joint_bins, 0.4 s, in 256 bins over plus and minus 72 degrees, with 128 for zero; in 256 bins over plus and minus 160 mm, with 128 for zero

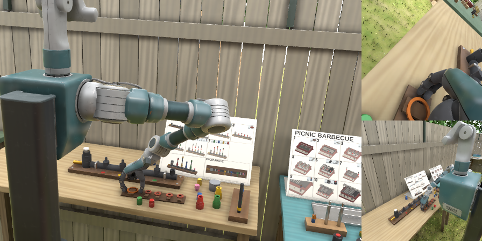R joints 76 55 -118 108 104 -27 -58, 383 -115 23, 0 0 -100, 0 100 0, 54, tips 15 13 124, 24 81 125, 7 81 126, -10 40 66, -21 39 60. Torso joints 818. Base. Camera -869 -568 745, 93 20 -30, 22 -97 5

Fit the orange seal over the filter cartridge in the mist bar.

128 128 128 128 128 128 128 125 128 133 128 128 123 128 128 123 128 128 128 128 128 128 128 128 128 128 128
